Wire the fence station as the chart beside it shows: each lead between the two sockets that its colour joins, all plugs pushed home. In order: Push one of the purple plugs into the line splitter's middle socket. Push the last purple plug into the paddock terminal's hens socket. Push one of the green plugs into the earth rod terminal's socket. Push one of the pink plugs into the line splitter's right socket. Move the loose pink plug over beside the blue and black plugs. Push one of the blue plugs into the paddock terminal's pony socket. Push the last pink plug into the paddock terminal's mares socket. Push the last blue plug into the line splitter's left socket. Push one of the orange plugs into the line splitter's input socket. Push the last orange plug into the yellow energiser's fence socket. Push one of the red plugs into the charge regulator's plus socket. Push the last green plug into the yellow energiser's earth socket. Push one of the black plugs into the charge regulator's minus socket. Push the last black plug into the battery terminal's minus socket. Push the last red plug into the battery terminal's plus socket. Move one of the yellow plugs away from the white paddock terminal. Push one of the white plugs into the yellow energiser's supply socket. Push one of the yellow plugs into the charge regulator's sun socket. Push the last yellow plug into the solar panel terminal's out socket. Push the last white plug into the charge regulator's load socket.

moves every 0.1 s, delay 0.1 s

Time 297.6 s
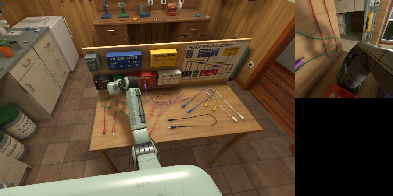C548 R455661415503567574402515490003t522540630i524572630m508553590r486549580e496644299 E583548

R504498471t501498499i500502500
R505500475497504503500t500499499
R506501483493508506500
R507501490491509507500
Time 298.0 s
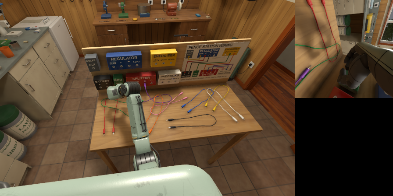C548 R456660404503568573401513493011t522535629i523578631m508553590r486549580e498651291 E583548

R507502494491509507500
R506502496491510507500
R506501496491510507500
R506501496491510507500
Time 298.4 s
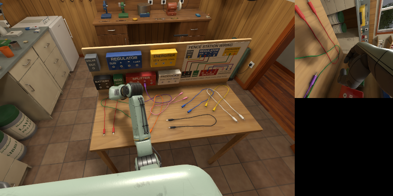C548 R459661399505578563400501506012t522534629i524578631m508553590r486549580e499651290 E583548

R505501497491510507500
R506502499491510507500
R506502499491509507500
R506502499492509507500
